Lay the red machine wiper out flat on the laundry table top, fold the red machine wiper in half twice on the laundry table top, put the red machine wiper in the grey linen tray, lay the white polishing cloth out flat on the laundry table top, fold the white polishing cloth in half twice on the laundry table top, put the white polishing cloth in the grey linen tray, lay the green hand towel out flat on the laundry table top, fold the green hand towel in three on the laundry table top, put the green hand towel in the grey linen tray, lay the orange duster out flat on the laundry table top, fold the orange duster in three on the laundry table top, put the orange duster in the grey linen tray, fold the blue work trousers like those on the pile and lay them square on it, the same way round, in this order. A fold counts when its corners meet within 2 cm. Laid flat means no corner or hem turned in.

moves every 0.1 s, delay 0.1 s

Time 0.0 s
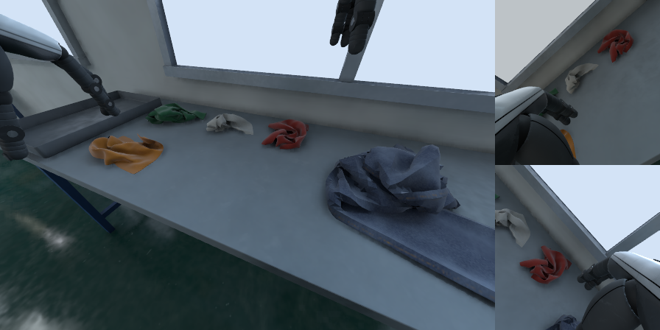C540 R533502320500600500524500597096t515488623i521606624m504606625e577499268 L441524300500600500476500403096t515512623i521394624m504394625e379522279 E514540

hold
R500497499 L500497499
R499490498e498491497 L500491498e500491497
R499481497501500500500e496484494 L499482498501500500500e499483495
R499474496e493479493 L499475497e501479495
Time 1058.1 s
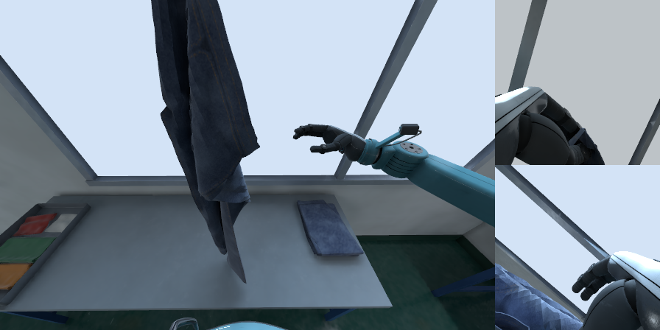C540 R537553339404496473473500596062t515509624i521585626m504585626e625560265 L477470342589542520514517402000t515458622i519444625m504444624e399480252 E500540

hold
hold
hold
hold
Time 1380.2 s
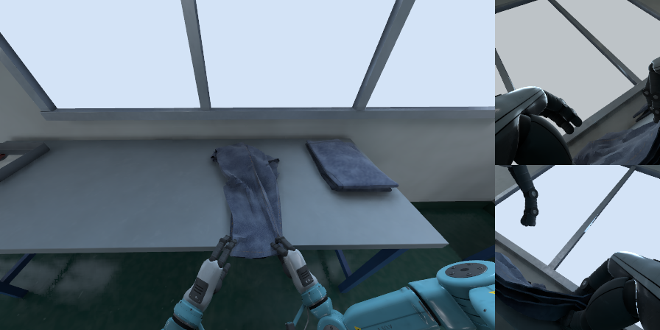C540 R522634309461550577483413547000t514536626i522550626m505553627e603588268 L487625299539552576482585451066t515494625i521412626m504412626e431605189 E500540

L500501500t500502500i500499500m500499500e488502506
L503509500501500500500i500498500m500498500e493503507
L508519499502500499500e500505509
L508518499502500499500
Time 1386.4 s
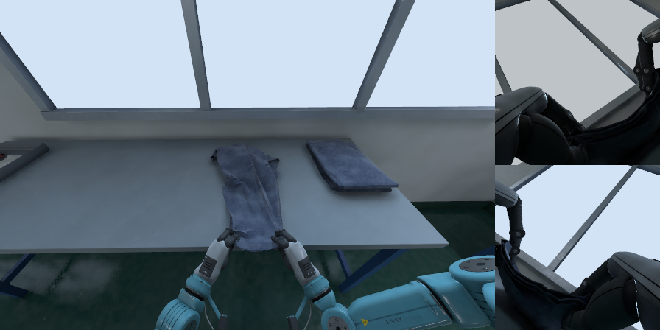C540 R522624312460551576482414548000t514537626i523550626m504553627e608582269 L489623312540552576481585451000t514460623i521447626m504449624e430612202 E500540

R501472509498499500500m500492496e510482504 L499472508499501500500
R500466513e511479504 L499466513499501500500m501508496
R500463515498499499500e511476505 L499463516498500501500
R501462517e511475505 L499463517498500501500i498522490
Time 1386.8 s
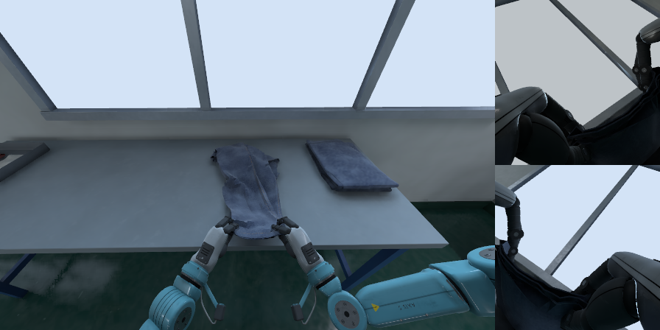C540 R522613315460553574481416550001t514536626i523551626m503553627e611576271 L489613315540554574480584450000t514460623i521447626m504449624e431612204 E500540

R501462517499499499500e510476505 L500463516498501500500
R501462517498499499500e509476504 L500463517498501500500
R500462517e507476504 L500463517t505474488m500509496
R500462516498500500500e506475504 L500462517499501501500e504504537
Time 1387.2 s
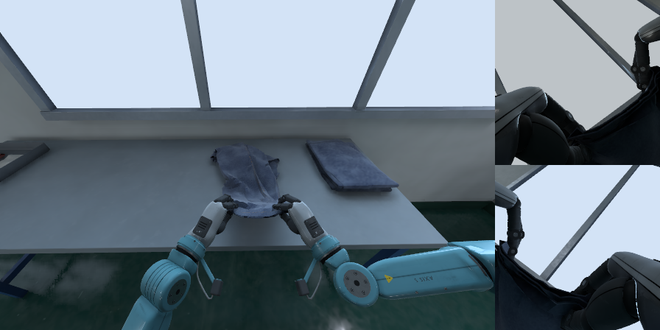C540 R523595323459556572479418552001t514536626i523551626m503553627e616563273 L489596323540557572479582447000t514460623i521447626m504449625e440615216 E500540

R500462516498500499500e505474503 L499462517498501501500e494502545
R500462517498499499500e505474503 L499463517498500501500t505473488i498522490e490500550
R500462517e504474503 L500463517498500501500e489497553
R500462518499499499500 L500463516e486492556
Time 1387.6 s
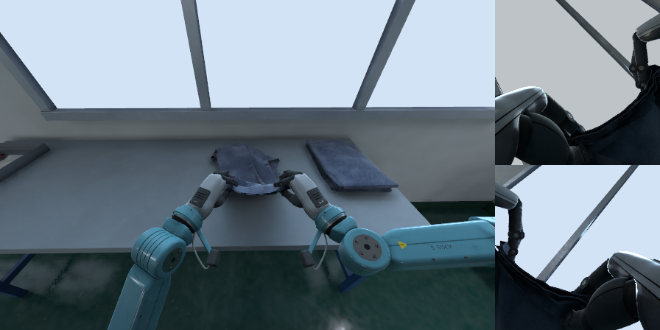C540 R522582329460559570477419554001t514536626i523551626m503553627e618555274 L489582330540559570478581445000t513461624i521448626m503450625e438616231 E500540

R499462517498499499500 L500462516499501501500i498522490m502508496e484486557
R499462516t503523492i497486494m501491495 L501462516498501501500t505472487e483480558
R499460516499500499500t503526490i496485493 L501460517m501509495e480472559
R500457516499500499500t503527490i496484493m501490495 L500458517499501500500e481467557
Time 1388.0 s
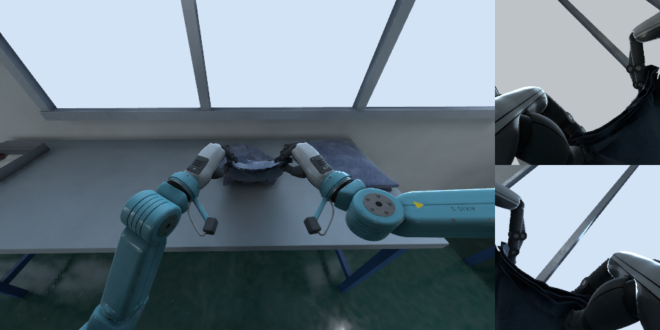C540 R522566336459561568476421556001t514536626i524551626m503553627e619543275 L489566336540561568476579444000t514461624i521448626m504450625e432611255 E500540

R500456516498500499500t503525491i495486494 L499457517499501501500i497522489m501509495e484462553
R501456516t504528489i497483492 L499456518498501501500e494462547
R501456517499499500500t505531487i499480491m502489494 L500456518t505471487e503463540
R501456519499499500500t505534485i497479490m502488493 L501456518499500500500e504461536
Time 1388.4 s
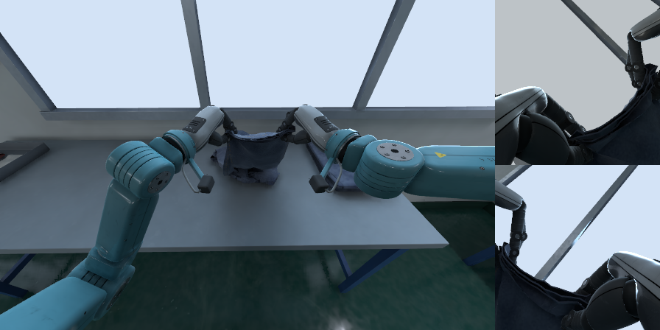C540 R522546344460563567475422558000t513537626i522551626m503553627e617528276 L489546345540563566475577442000t514461624i522448626m503452624e426592281 E500540

R500457519t505535484i496478489m502487493 L501456518499500501500e497456534
R500458519499500499500 L501456517499501501500e498455530
R500458519498500499500 L500457517499501500500e503458525
R499457519 L501456518499501500500e499455521
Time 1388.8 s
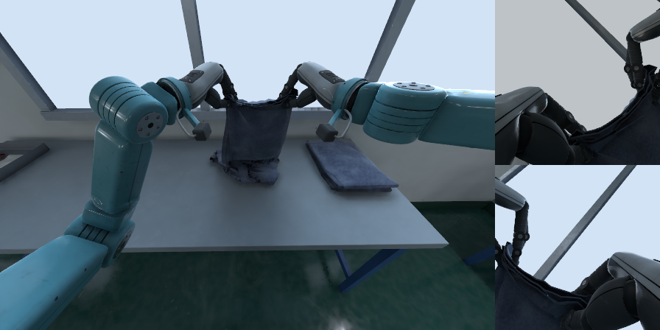C540 R522528353460565565473424559000t513537626i522550626m503553627e614516275 L490528352540565565473576440000t514461624i523448626m503451624e426574294 E500540

R500456518499500499500 L500456518e497452518
R500456518499499499500 L498455518499500501500
R500455518499499499500 L499457517e505455512
R501455518499500500500 L501457518499501500500e501453508
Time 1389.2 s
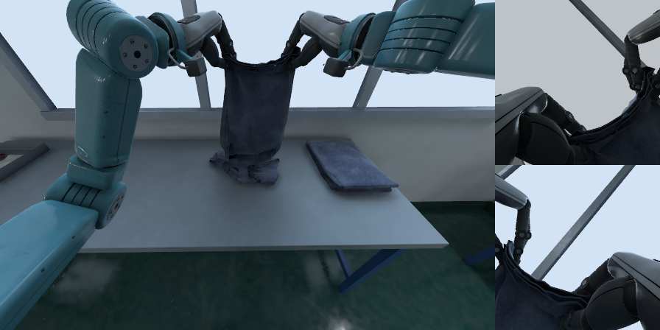C540 R522513360460566563472425561000t513537626i522550626m503553627e609507275 L489512359540567563472574439000t514461624i523448626m503451624e426559299 E500540

R501455518499500500500 L500458519499501500500e503453505
R501455518499500499500 L499457519e502451502
R501454518499500499500 L500457519499500501500e502449498
R501455518 L499457519499500501500e504448495
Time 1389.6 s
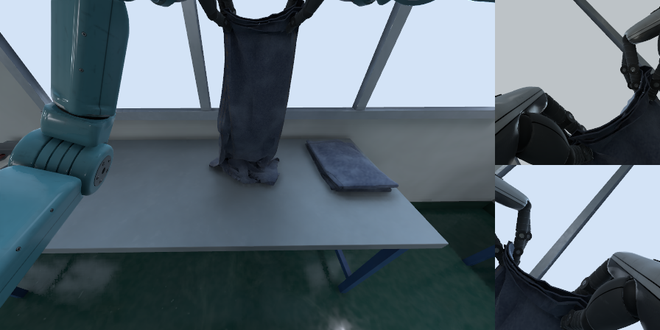C540 R522492369460568561471427562000t513537626i522550626m503553627e596493274 L490493368540569561471572437000t514461624i523448626m503452624e427533302 E500540

R500469512499500500500 L499469513e505464495
R500487505t505531487i497481491m502489494 L499486506
Rt504524491i497486494m502491495
R501500499501500500500t503520493i498488495m502492496
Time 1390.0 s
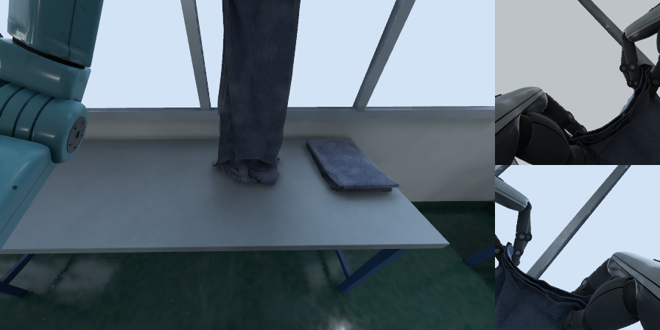C540 R522481373460569560471428563000t513537626i521551626m503553627e591492277 L489482373540570560470572437000t514461624i523448626m503452624e429523300 E500540

Rt504522493i500486495
Rt505526491i501484494m501491496
Rt504529489i498482492m500489495
Rt505532487i498481491m500488494
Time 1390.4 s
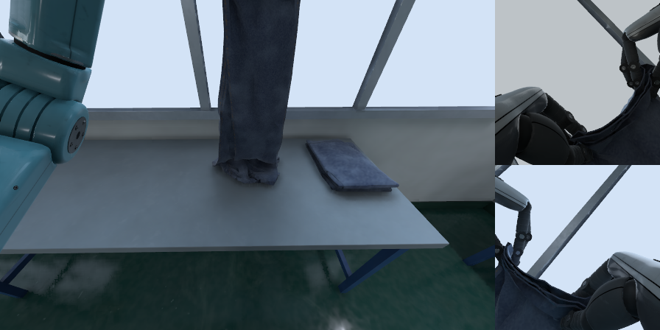C540 R522481373460569561471428563001t513536626i521550626m505553627e591492276 L489482373539569560471572437000t514461624i523448626m503452624e429523300 E500540

Rt505535485i499479490m500488493
Rt505536484m501487493
hold
Ri498478489m503488493
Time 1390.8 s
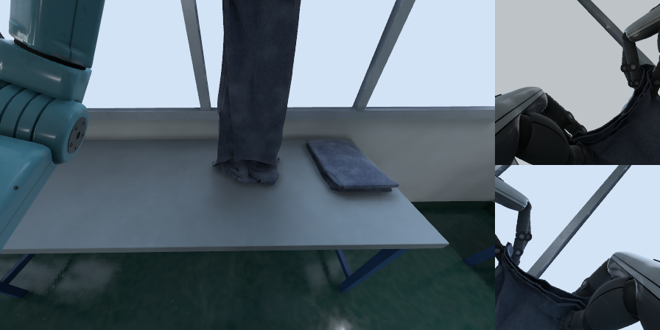C540 R522481373460569561471428563000t513536626i521550626m502552627e592492276 L489482373539569560471572437000t514461624i523448626m503452624e429523300 E500540

hold
hold
hold
hold
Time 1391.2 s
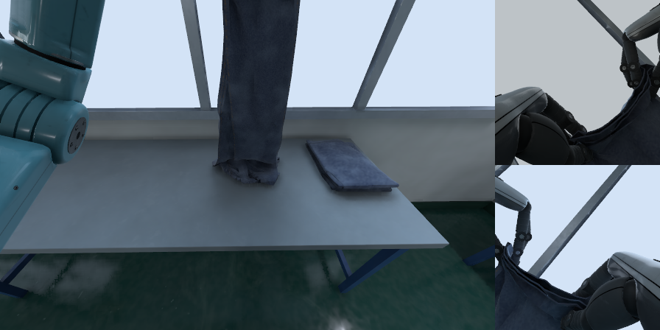C540 R522481373460569561471428563000t513536626i521550626m506552627e592492276 L489482373539569560471572437000t514461624i523448626m503452624e429524300 E500540

hold
hold
hold
hold
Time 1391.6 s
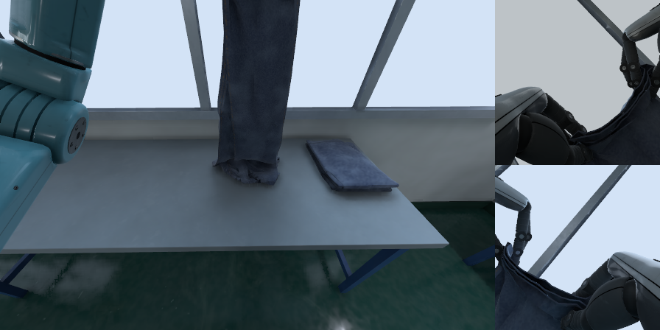C540 R522481373460569561471428563000t513536626i521550626m506552627e592492276 L489482373539569560471572437000t514461624i523448626m503452624e429524300 E500540

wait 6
R500498499 L500498499
R501496499e502501503 L500495499e502496499
R501492498e503501505 L500490499e503492498
R501488498e502498505 L500487499e504488497
R500485498t505534485i498480490e500495504 L500485499e504486496
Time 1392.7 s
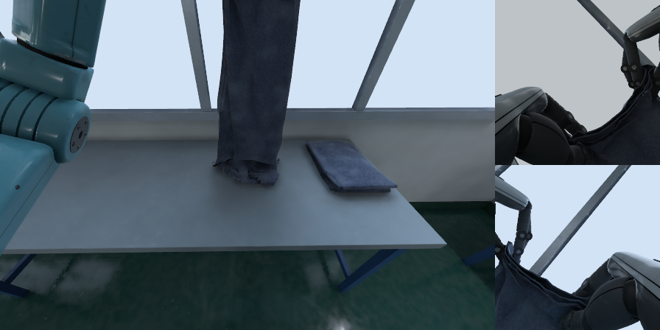C540 R522481373460569561471428563000t513536626i521550626m506552627e592495278 L489481374540569560471572437000t514461624i523448626m503452624e430524301 E500540

R500481499t504529488i498483492m499490494e499491504 L499481499e504482496
R500479499t504532487i498481491m499489494e498488503 L499478499e504479495
R500475499t504529488i497483492m499490494e496486503 L500475498e504476494
R500474499t503523492i497487495m500491496e494485503 L501474498e505474494
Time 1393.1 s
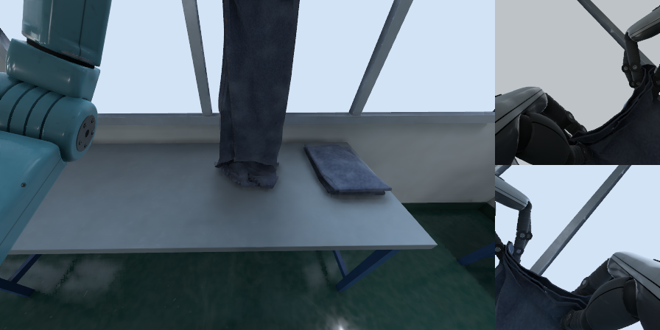C540 R522481376460569561471428563000t514536626i522550626m504553627e591499284 L489481376540569560471572437000t514461624i523448626m503452624e432523301 E500540

R500473499t503522493m501492496e494484502 L500473499e505473494
R500475499t503520493i498488495e495484501 L500475500e504475495
R500478499t504522493i500486495e496483501 L500477500501500500500e503477495
R500479500t504521493i500487495e497483500 L500479499e503479496
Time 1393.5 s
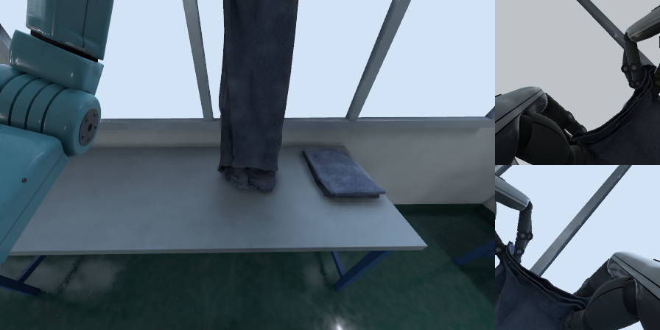C540 R522480379460569561471428563001t513536626i521551626m504553627e589501287 L489480379539569561470572437000t514461624i523448626m503452624e434521302 E500540

R500477500501500500500t503521493e496482500 L500477499e503477495
R500477500e496483500 L500478499e503477495
R501480499t503523492e497484500 L500480499e502478496
R500481499t503521493e497485500 L499481500e502480496
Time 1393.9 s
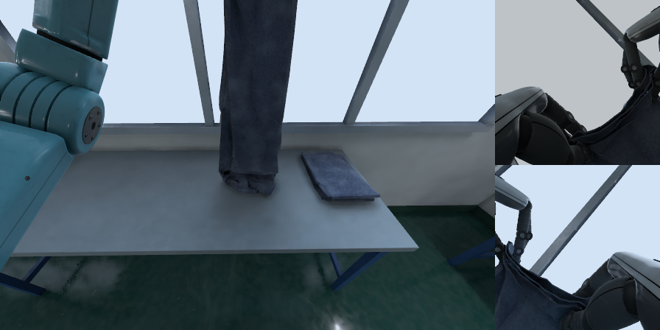C540 R522479381460568561471427562001t513535626i520550626m504553627e588504289 L489480381540569561470572437000t514461624i523448626m503452624e435522302 E500540

R500482500t504523492e497485501 L499482500e502481497
R500481500t504524492i499486495m500492496e497484501 L500481500e502480497
R500480499t503521493i500488495m500493496e497483500 L500480499e502479497
R500480499t504523493i500487495m500492496e496483500 L500480499e503479497
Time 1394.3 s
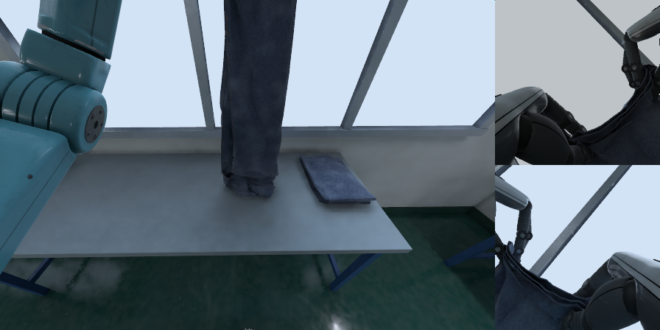C540 R522480383460568561471427562001t513536626i519551626m504552627e586505291 L489480383540569561470572437000t514461624i523448626m503452624e436521303 E500540

R500481499t504524492i500486494m501492496e497484500 L500482499e503481497
R500482499e498484500 L500483499e502481498
R500482499t504525491i500485494e497484501 L500481499e502480497
R500482500t504527490i500484493m501491495e497485501 L500481500e502480497
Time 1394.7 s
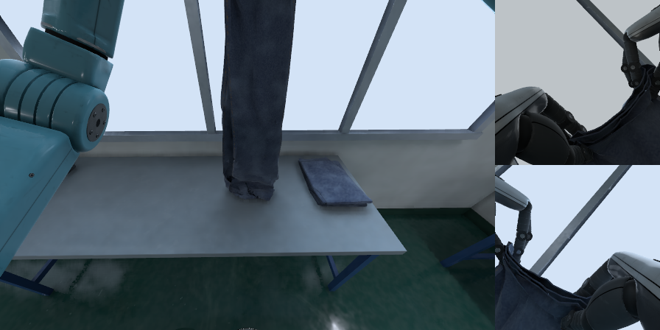C540 R522480384460568561471427562001t513536626i520551626m504552627e585506292 L489480384540569561471572437000t514461624i523448626m503452624e437521303 E500540

R501480500500500500500t504528490i497483493m501490495e497484501 L500480500e502479498
R501480500t503524492i495487495m500491496e497482501 L500480500e502479498
R500480499t503525491i496486494m500491495e497482500 L500479499e502479498
R500481499t503527490i497485493m500490495e497483500 L500481499e502480498
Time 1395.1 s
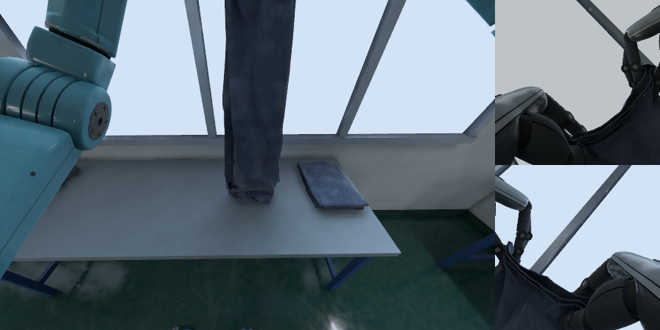C540 R522480386460569561471428562001t513536626i521550626m504552627e584508294 L489480386540569561470572437000t514461624i523448626m503452624e437521303 E500540

R500482499t504523492i501487495m501492496e498484501 L499482499500500500500e501482498
R500482500t505522493i503488496m501493497e498484501 L499481499e501481499
R500481500t504524492i501487495m501493496e498483501 L500480499e502479498
R500481499t503522493i499489495m500493496e498483501 L500481499e501481499
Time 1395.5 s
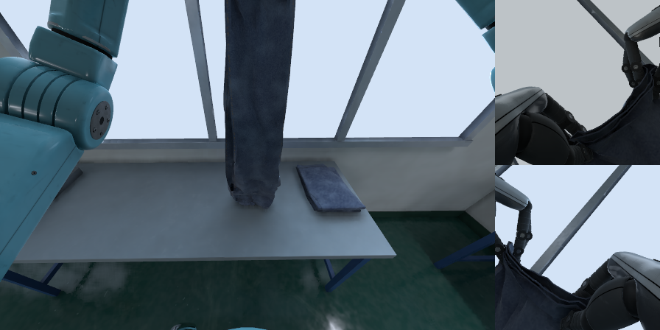C540 R522480387460569561471428562001t513535626i521549625m504552627e583509295 L489481387540569560470572437000t514461624i523448626m503452624e438521303 E500540

R500480499e497483501 L500479499e502479498
R500481499t503523492i498488495e497483501 L500480499e502480499
R500481499t503524492i497487495m501492496e497484501 L500481499e502481499
R500483500e499484501 L500483500e501483500
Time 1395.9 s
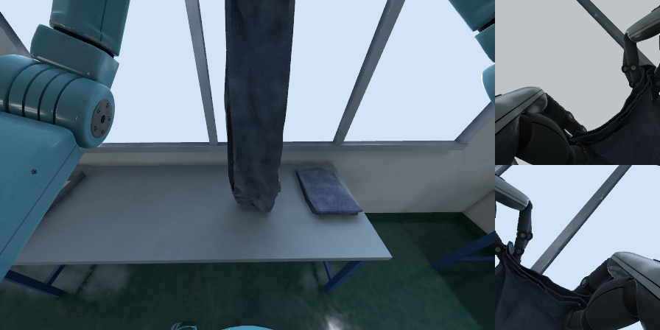C540 R522480387460569561471428562000t514536626i523550626m503552626e582509296 L489480388540569561470572437000t514461624i523448626m503452624e439519303 E500540

R500479500t503523492m501493496e498482501 L499479499e501479499
R500479499t503522493i497489496e498482501 L499479499e501479499
R500481499t503523492i497489495e498483501 L500480499e501480499
R500482499t503522493m501493497e498484501 L500481499e501481499
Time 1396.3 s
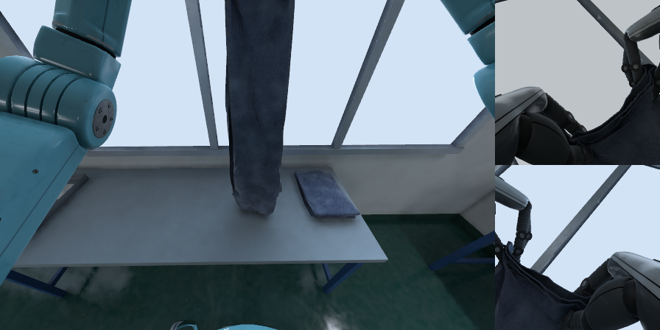C540 R522480388460569561471428562000t514535626i523550626m504552626e581510297 L489481388540569561471572437000t514461624i523448626m503452624e439519303 E500540

R500482499500500500500t503523492m501493496e498484501 L500482499e501482499
R500483499t503524492i496487495m501492496e498485501 L500483499e501483500
R500482499t503526491i496486494e498485502 L500483499e501483500
R500481499t503528489i495484493m500490495e498484502 L500481499e501481500
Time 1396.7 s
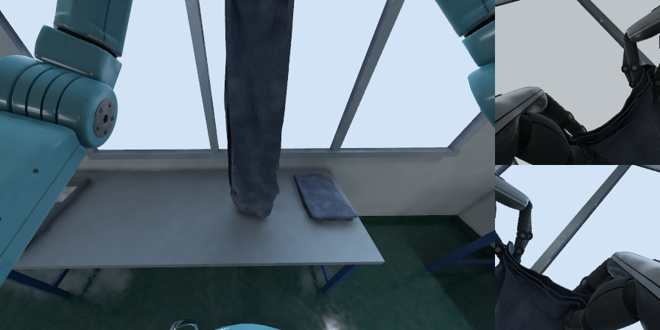C540 R522481388460569561471428563000t515536626i525549625m504552626e580510297 L489481389540569561471572437000t514461624i523448626m503452624e440519303 E500540

R500481499t503530488i494484493e498484502 L500481499e501481500
R500481499t503533486m501489494e498484502 L500480499e502481500
R500479499t504534485i494483491e497483502 L500480499e502480500
R500479499t506536484i496480490m502488494e497483502 L500480499e501480500
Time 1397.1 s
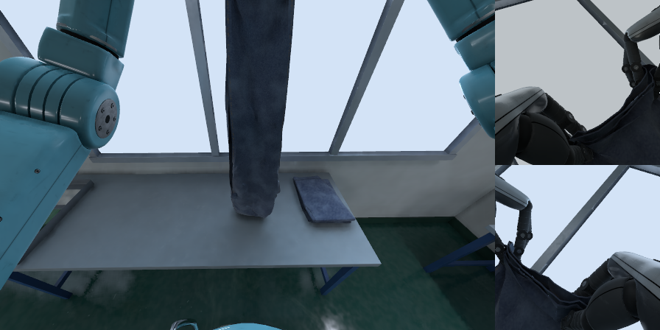C540 R522481389460569561471428563000t513536626i522549625m504552626e579513298 L489481389540569561470572437000t514461624i523448626m503452624e440521304 E500540

R500482499e499485502 L499482499e500483501
R500486499e501488503 L499485499e500487502
R500489499e500492503 L500489499e500490501
R501493499e498496502 L500492499e501493501
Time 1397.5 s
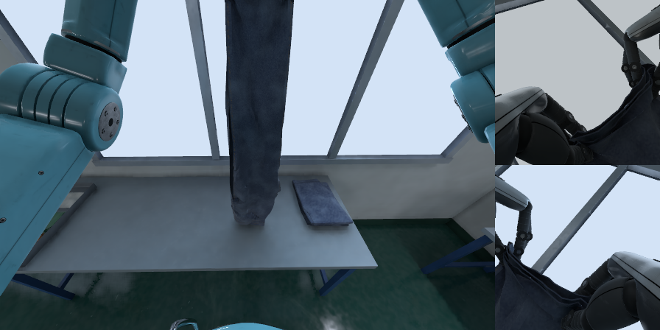C540 R522482389460569561471428563000t513537626i521550626m505552626e579515300 L489483389540569561470572437000t514461624i523448626m503452624e440522304 E500540

Re497499502 L500496499e501496500
R500497499 Le501498500
hold
hold
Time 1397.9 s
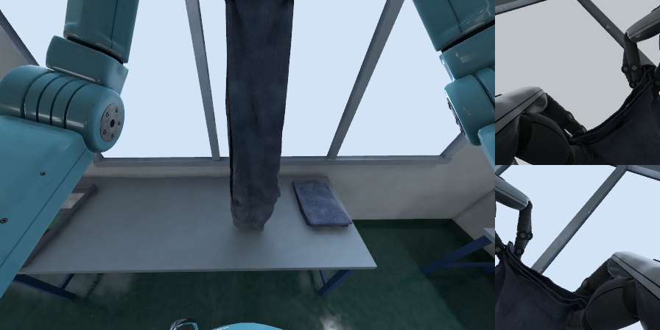C540 R522482389460569561471428563000t513537626i521550626m505552626e578515300 L489483389540569561471572437000t514461624i523448626m503452624e441522304 E500540

hold
hold
hold
hold
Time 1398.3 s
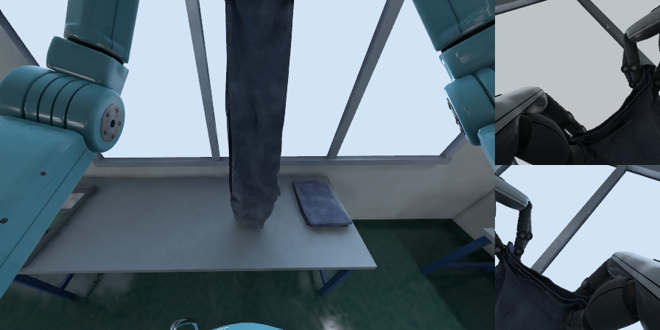C540 R522482389460569561471428563000t513537626i521550626m505552626e578515300 L489483389540569561470572437000t514461624i523448626m503452624e441522304 E500540

hold
hold
hold
hold
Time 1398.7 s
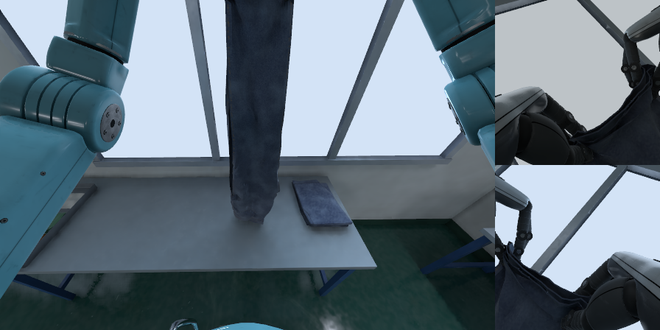C540 R522482389460569561471428563000t513537626i521550626m505552626e578515300 L489483389540569561471572437000t514461624i523448626m503452624e441522304 E500540

hold
hold
hold
hold
